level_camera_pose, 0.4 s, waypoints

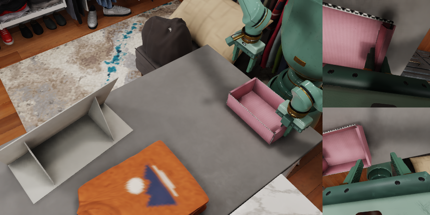R 310 763 830, -1 100 2, -57 -2 82, 68. L 460 903 607, -1 100 0, 57 0 -82, 9. Base. Camera 925, 0 78 62, 100 0 0
R577691458499600502443498582068 L615726402499600500557500418009 B500500500

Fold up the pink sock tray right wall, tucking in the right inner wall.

R575687464499600503443497582068 L615728402499600499556500417004
